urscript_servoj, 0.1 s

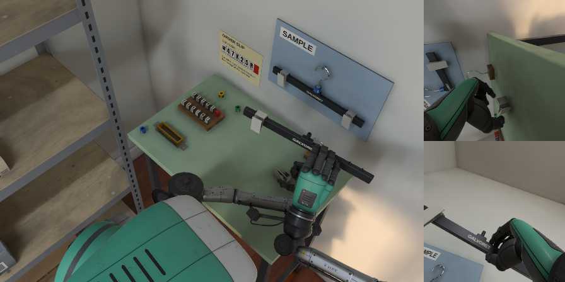R joints 128 56 -120 140 -36 -90 114, 508 -115 357, 100 9 4, -3 -6 100, 18, tips 15 24 125, 20 58 125, 4 57 126, -13 58 121, -27 54 109. L joints 86 -7 -89 62 13 -94 29, 630 -42 35, 30 76 -57, -93 37 0, 29, tips 15 -16 124, 15 -77 126, 6 -43 74, -10 -40 66, -21 -40 59. Torso joints 196. Base. Camera -115 -176 1144, 54 29 -79, 48 -88 0
servoj([2.2357, 0.9712, -2.0951, 2.4488, -0.6279, -1.5772, 1.9920]) # right
rq_move(207) # right
set_thumb([0.015, 0.024, 0.125]) # right
set_index([0.020, 0.058, 0.125]) # right
set_middle([0.004, 0.057, 0.126]) # right
set_ring([-0.013, 0.058, 0.121]) # right
set_little([-0.027, 0.054, 0.109]) # right
servoj([1.5013, -0.1306, -1.5488, 1.0880, 0.2349, -1.6320, 0.5025]) # left
rq_move(178) # left
set_thumb([0.015, -0.016, 0.124]) # left
set_index([0.015, -0.077, 0.126]) # left
set_middle([0.006, -0.043, 0.074]) # left
set_ring([-0.010, -0.040, 0.066]) # left
set_little([-0.021, -0.040, 0.059]) # left
set_torso([0.196])
set_base([0.000, 0.000, 0.0000])

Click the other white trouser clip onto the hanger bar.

servoj([2.2357, 0.9708, -2.0943, 2.4493, -0.6272, -1.5783, 1.9920]) # right
rq_move(248) # right
set_thumb([0.014, 0.052, 0.116]) # right
set_index([0.020, 0.044, 0.120]) # right
set_middle([0.004, 0.049, 0.121]) # right
set_ring([-0.012, 0.055, 0.120]) # right
servoj([1.4773, -0.1330, -1.5595, 1.0711, 0.2173, -1.6096, 0.5242]) # left
set_ring([-0.010, -0.040, 0.067]) # left
set_base([0.000, 0.000, 0.0001])
